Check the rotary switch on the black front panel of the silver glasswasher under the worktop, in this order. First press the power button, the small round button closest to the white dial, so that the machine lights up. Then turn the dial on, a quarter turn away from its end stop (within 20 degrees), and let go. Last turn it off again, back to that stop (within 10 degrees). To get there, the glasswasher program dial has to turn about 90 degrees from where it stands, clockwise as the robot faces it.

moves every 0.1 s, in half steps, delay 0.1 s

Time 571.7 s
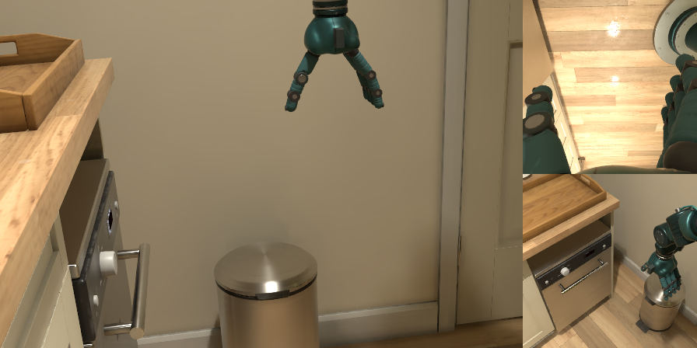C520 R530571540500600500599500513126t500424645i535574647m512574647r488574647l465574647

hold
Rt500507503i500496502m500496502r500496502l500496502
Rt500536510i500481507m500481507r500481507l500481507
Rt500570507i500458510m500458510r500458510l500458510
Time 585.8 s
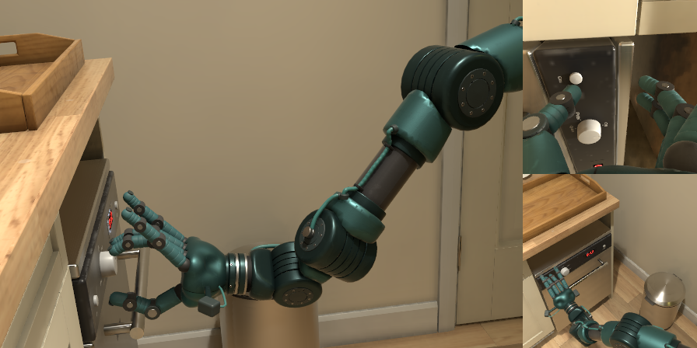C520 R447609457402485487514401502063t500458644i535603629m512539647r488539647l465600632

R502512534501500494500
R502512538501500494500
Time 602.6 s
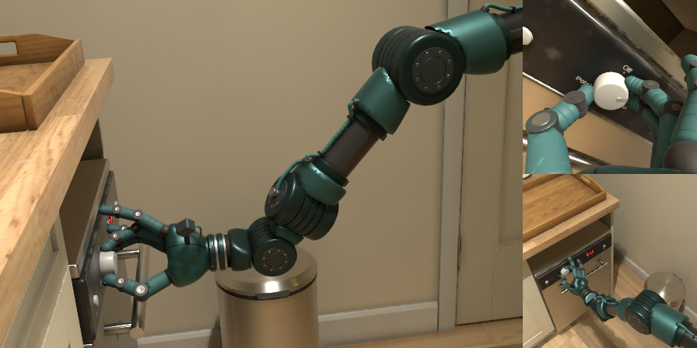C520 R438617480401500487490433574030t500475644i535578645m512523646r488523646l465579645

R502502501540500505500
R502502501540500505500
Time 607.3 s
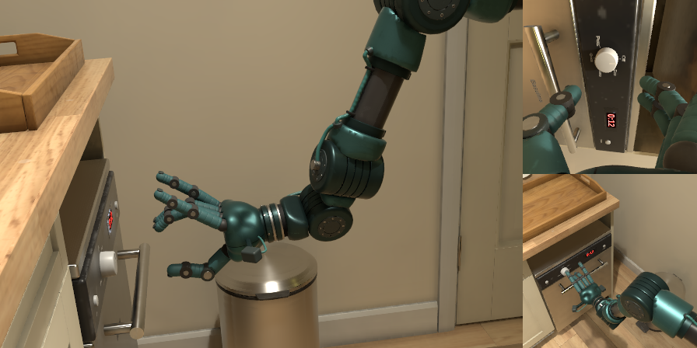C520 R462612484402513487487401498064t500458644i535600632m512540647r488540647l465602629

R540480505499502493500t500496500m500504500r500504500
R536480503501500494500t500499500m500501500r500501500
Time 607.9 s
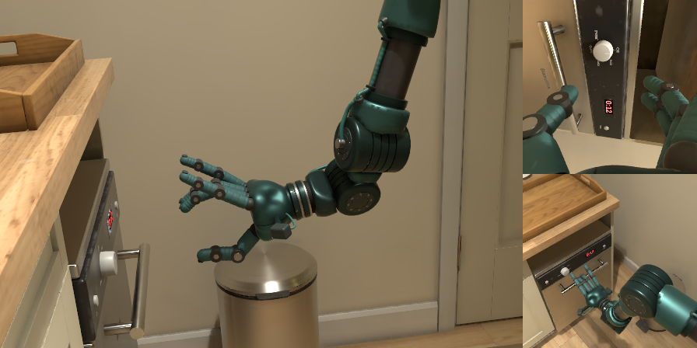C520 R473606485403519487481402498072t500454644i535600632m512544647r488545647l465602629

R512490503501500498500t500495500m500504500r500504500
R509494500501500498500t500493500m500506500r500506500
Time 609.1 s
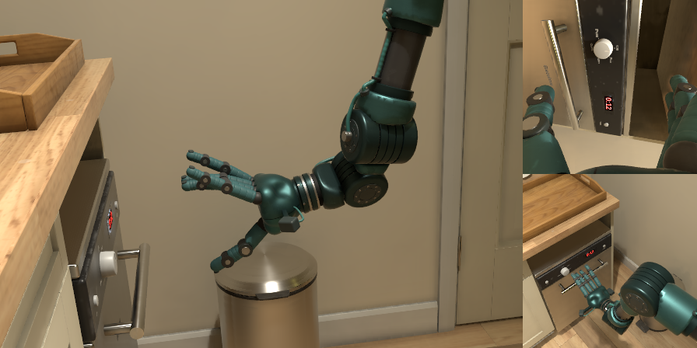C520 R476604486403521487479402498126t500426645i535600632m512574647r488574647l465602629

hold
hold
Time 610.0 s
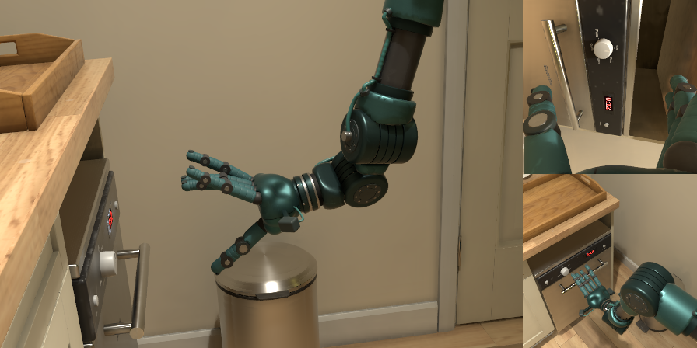C520 R476604486403521487479402498126t500424645i535600632m512574647r488574647l465602629

hold
hold
hold
hold
hold
hold
hold
hold
hold
hold
hold
hold
hold
hold
hold
hold
hold
hold
hold
hold
hold
hold
hold
hold
hold
hold
hold
hold
hold
hold
Ri500503497
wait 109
done
